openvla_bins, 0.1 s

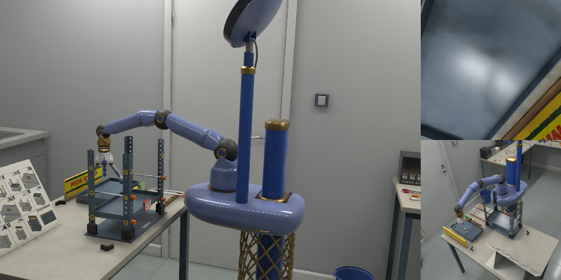R -529 203 2229, -3 98 20, -96 -9 28, 142, tips 0 -92 140, 79 46 141, -79 46 141. Base. Camera 738, 3 -98 -20

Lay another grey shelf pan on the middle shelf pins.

128 128 128 128 128 128 255 128 128 128 128 128 128 128 128 128 128 128 128
